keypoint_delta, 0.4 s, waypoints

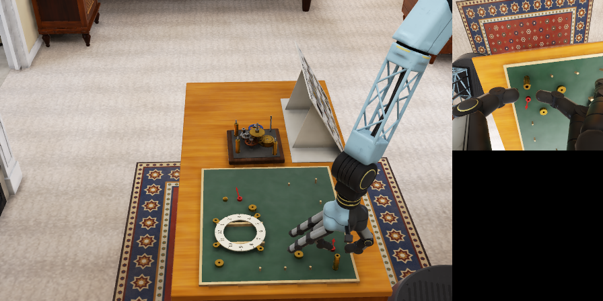R 293 1116 1014, -2 100 0, -99 -2 15, 29, tips 0 -27 158, 30 125 157, 0 25 160, -30 123 158. Camera 1205, -1 61 79, 100 1 0

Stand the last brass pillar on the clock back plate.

R499544500503499499494499500t500501500i500500501m500499500r500502498
